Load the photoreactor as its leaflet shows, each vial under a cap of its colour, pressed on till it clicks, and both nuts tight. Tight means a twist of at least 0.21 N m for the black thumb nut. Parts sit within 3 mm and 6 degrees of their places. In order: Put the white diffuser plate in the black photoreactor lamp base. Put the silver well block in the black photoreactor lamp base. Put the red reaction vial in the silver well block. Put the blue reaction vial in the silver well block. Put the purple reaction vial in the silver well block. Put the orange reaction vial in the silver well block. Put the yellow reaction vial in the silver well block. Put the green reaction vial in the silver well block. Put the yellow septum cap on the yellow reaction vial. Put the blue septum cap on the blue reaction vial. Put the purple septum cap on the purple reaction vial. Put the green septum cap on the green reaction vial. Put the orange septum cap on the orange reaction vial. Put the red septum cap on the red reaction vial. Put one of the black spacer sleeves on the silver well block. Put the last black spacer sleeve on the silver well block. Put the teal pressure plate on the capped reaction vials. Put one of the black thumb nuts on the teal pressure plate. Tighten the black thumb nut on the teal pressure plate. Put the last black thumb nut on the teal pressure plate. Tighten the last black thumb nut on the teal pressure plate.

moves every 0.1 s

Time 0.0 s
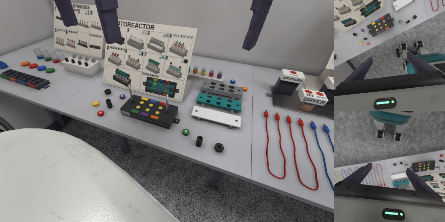C544 R543526293500600500423500564128e579492236 L467527323500600500577500436128e404491297 E540544

hold
hold
R501501502501500500500
R502503506503500499500
R504504510504500499500
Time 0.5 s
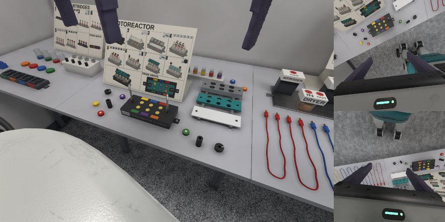C544 R544526294501600503423499563128e580493236 L467527323500600500577500436128e404491297 E540544

R506505514506500499500
R507506518508499498500
R508507522510499498500e508508502
R509507526511499497500e509510503
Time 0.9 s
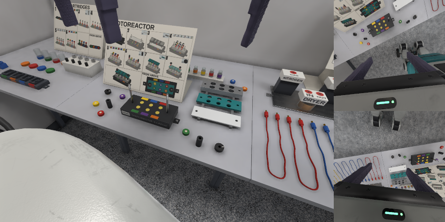C544 R547529303503599515422493562128e582495236 L467527323500600500577500436128e404491297 E540544

R511507530513498496500e510510502
R512505533515497496500e511510500
R513503535517496496500e513512499
R513500538519495495500e514513499
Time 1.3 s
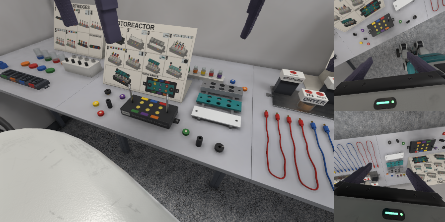C544 R552531318508592538418484555128e587499237 L467527323500600500577500436128e404491297 E540544

R512497540521494494500e514514500
R510492540522493493500e515515498
R509486540524491492500e515517499
R506481538525490491500e516519498
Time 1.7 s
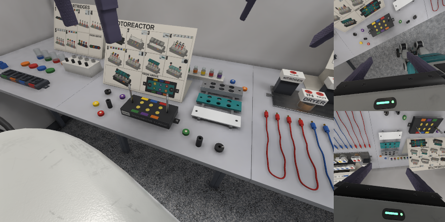C544 R556527336510573568410477538128e593506237 L467527323500600500577500436128e404491297 E540544

R503476535527489490500e516520498
R498470530528487489500e517521496
R492464524529486488500e516522495
R487459516530485486500e516523494
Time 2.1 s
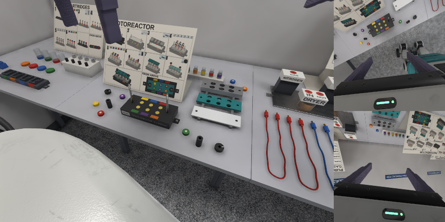C544 R554513348503537593402483510128e600515236 L467527323500600500577500436128e404491297 E540544

R480456507531484485500e516524493
R475454496532484484500e516525492
R470453484533483482500e515523490
R466453471533482478500e516519485
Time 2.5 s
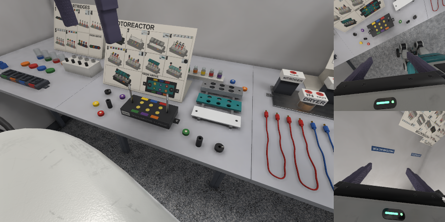C544 R542493344482492598402511483128e606525232 L467527323500600500577500436128e404491297 E540544

R464458461532482473500e516511480
R465469456530483469500e515500475
R466484455526485466500e515493471
R468501454522486464500e512487469
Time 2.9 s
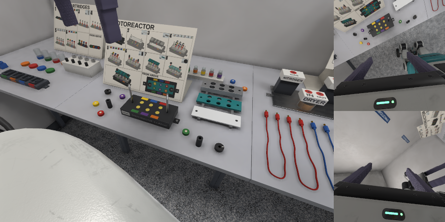C544 R528482324449470581426563477128e613525222 L467527323500600500577500436128e404491297 E540544

R472516455519486463500e511486467
R479531456515486462500
R486544457511487461500
R494554458508488461500
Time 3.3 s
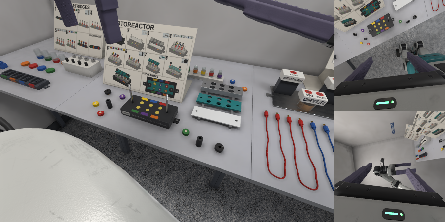C544 R520497305423492563478596485128e617519207 L467527323500600500577500436128e404491297 E540544

R504561459505488462500e504490465
R515566461503489463500e503494467
R525569462500490464500e501494467
R534568462497491465500e500495468
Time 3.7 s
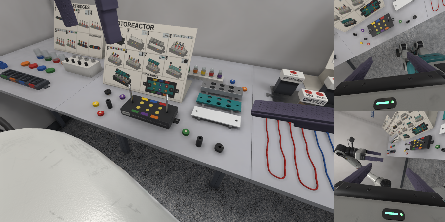C544 R528526287420534550533594490128e619516191 L467527323500600500577500436128e404491297 E540544

R542565461494493466500e499497469
R548560461493494468500e498499471
R552555460491494470500e497499473
R554549460490495472500e497500475
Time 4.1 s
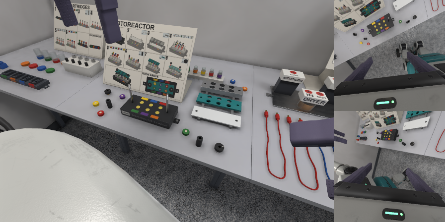C544 R549552270441571538573567487128e619516178 L467527323500600500577500436128e404491297 E540544

R555542460489497474500e497502477
R554535460489498477500e496503478
R551529460488499479500e496503480
R547524461488499481500e497504483
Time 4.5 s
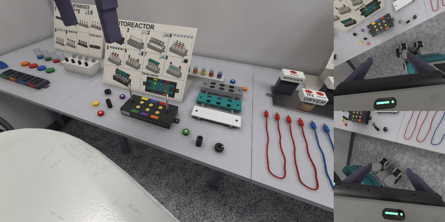C544 R572566253468591525591537482128e617518167 L467527323500600500577500436128e404491297 E540544

R543519463489500483500e497504485
R539514465490500485500e496503486
R534511468490500487500e497503488
R529508471491501489500e497504491
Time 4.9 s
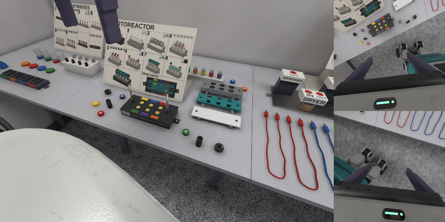C544 R589573238488599511597514478128e616521160 L467527323500600500577500436128e404491297 E540544

R524506475492501491500e498504492
R519504479493501493500e498502494
R515503483494501494500
R512502487496501495500
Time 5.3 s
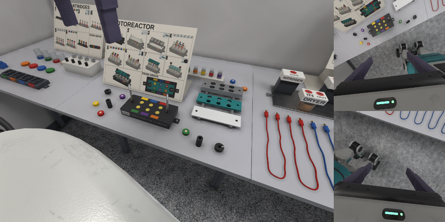C544 R597575229498600502597502476128e615523157 L467527323500600500577500436128e404491297 E540544

R507501491497501497500
R504500496
R501500499
hold
hold
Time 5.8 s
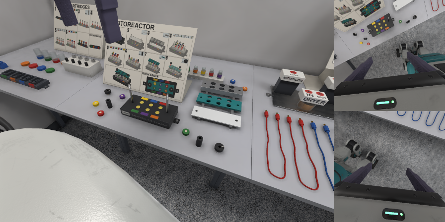C544 R598575228500600500597500475128e615523156 L467527323500600500577500436128e404491297 E540544

hold
hold
L499501502500499498500
L497502504499497496500
L496503507499495495500
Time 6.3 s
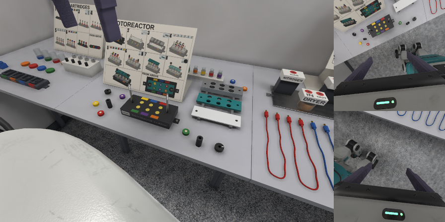C544 R598575228500600500597500475128e615523156 L467527324504600499579497439128e403493297 E540544

L496505509499493493500e488513501
L495506511498491491500e485517501
L495508513497490490500e484523504
L496511515496490488500e484528506
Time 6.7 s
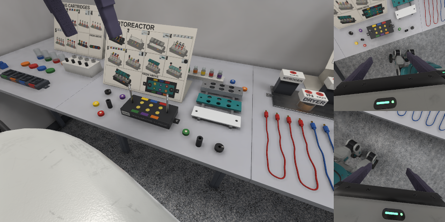C544 R598575228500600500597500475128e615523156 L465531329518598497585483451128e397501298 E540544

L499513516496490487500
L502515517495489487500
L507517517493489486500e491538514
L513519518492490485500e495540516
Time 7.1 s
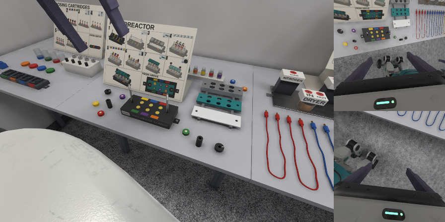C544 R598575228500600500597500475128e615523156 L466537337540591493586460467128e391517303 E540544

L520519516491492486500e500541519
L528519514491494487500e507543524
L536518512490495488500e514542526
L544516508490498489500e521539527
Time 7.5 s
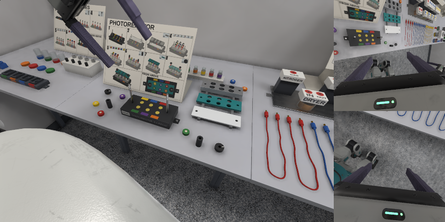C544 R598575228500600500597500475128e615523156 L480546343558580485578440482128e394535313 E540544

L551515503491500491500e531539533
L556513499493503493500e536527532
L556512495495507497500e537516528
L551514492498509500500e538507525
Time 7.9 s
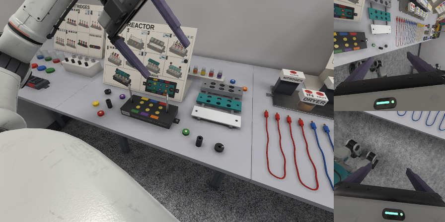C544 R598575228500600500597500475128e615523156 L504552342562573472572433483128e409548327 E540544

L545517491502511503500e536499521
L537520492505512505500e536496518
L530521494507513507500e534492515
L524522495508513509500e531487512
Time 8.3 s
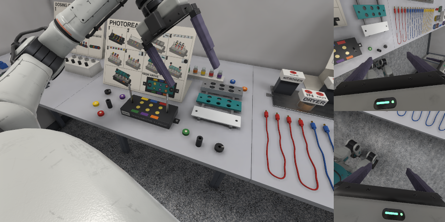C544 R598575228500600500597500475128e615523156 L519560339549581467573442464128e426546336 E540544

L520521497510512510500e529484510
Re500501500 L517520499511511510500e527482507
L513518501511511510500e526479505
L509514503511510510500e523478503
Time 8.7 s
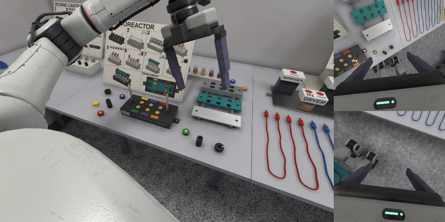C544 R598575228500600500597500475128e615523156 L526569338529592474573461444128e438538340 E540544

L507511505511509510500e524480502
L504510507511508510500e520479500
L502508509511507510500e519481499
L501505510511505509500e516483498
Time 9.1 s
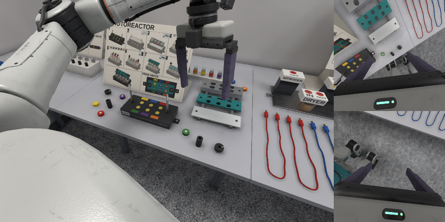C544 R598575228500600500597500475128e615523156 L528573342512598487570482431128e448530340 E540544

L500503510509504507500e513482497
L498501510508504506500e510484497
L498500508506503505500e507487497
L499500506505502504500
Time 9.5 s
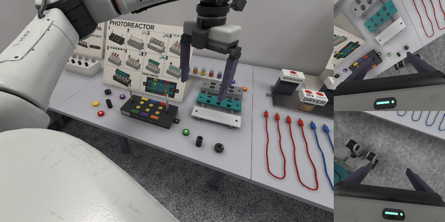C544 R598575228500600500597500475128e615523156 L527573346502600497567496426128e452523339 E540544

L499499505504501503500
hold
L500500501
L500500500500500500500
L500500500
hold
B500500501
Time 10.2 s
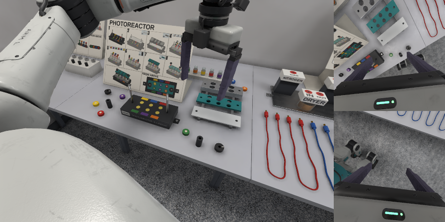C544 R598575228500600500597500475128e615523156 L527573347500600500567500425128e454522338 E540544

B502500506
B505500514
B508500524
R500500501 L499501501 B511500534
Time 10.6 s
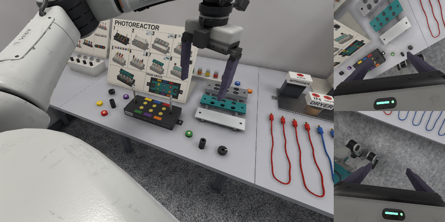C544 R598575228500600500597500475128e615523156 L527573347500600500567500425128e454522338 E540544

B515501543
R500500501 B518501551
B520501559
R500500501500499500500 L499500500 B521501565
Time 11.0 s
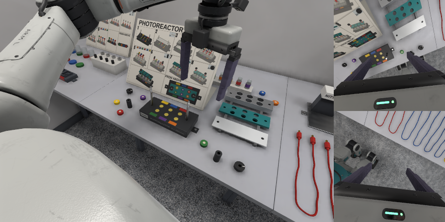C544 R598575228500600500597500475128e615523156 L526573347500600500567500425128e453522338 E540544

B523502570
B525502574
B526502578
B526502580
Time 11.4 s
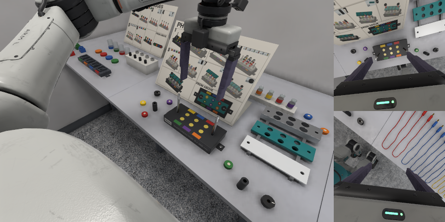C544 R598575228500600500597500476128e615523156 L526573347500600500567500425128e453522338 E540544

B526502580
B526502579
B526502578
B525502575
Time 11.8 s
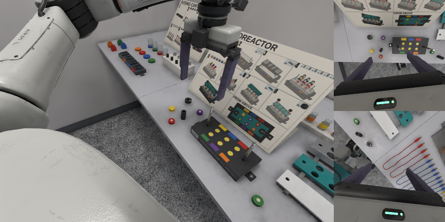C544 R598575228500600500597500476128e615523156 L526573347500600500567500425128e453522338 E540544

B524501571
B522501566
B520501560
B517501552
